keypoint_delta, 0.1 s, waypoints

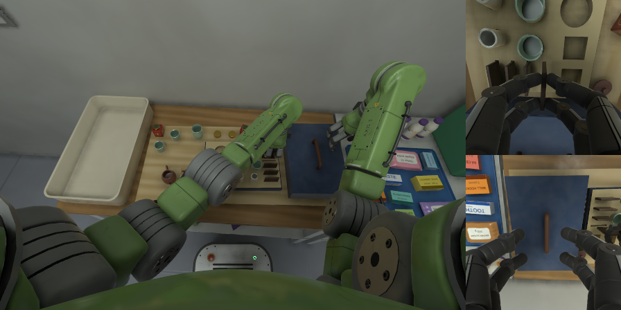R 350 580 349, 0 100 0, -100 0 0, 43, tips 18 -30 147, 18 30 147, -18 30 147, -18 -30 147. L 148 730 402, -2 100 -1, 0 1 100, 2, tips 18 10 146, 18 -8 146, -18 -10 146, -18 8 146. Base. Head 0 62. Camera 859, 0 88 47, 100 0 0

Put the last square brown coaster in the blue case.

R500500500505500500495500500t500499499i500501500m500501500r500501500 L506520501504500498504500506t500496498i500507497m500508497r500492496 B501500500 E501500
